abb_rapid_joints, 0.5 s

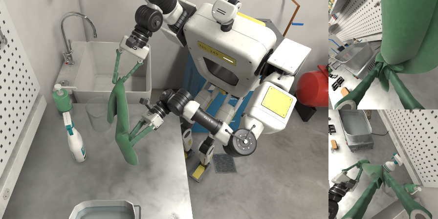R joints 168 18 -108 101 -75 7 136, 648 -128 399, 61 -2 -79, 46 -80 38, 2. L joints 97 10 -70 101 -58 -87 93, 714 -10 188, 93 -5 -36, -25 -81 -53, 2. Torso joints 428. Camera 1050 401 969, -54 -41 -73, -66 74 8
T_ROB_R: MoveAbsJ [168.4,17.6,-108.0,101.4,-74.7,7.5,136.3], vmax, fine, tool0;
T_ROB_R: g_MoveTo 1.6;
T_ROB_L: MoveAbsJ [96.6,9.5,-70.3,100.7,-57.8,-87.0,92.5], vmax, fine, tool0;
T_ROB_L: g_MoveTo 1.6;
Set_torso [428.3];

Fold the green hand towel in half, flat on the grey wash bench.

T_ROB_R: MoveAbsJ [166.5,21.8,-107.8,101.7,-74.4,14.5,128.3], vmax, fine, tool0;
T_ROB_R: g_MoveTo 0.0;
T_ROB_L: MoveAbsJ [98.3,13.1,-59.9,101.8,-75.5,-69.7,86.4], vmax, fine, tool0;
T_ROB_L: g_MoveTo 0.0;
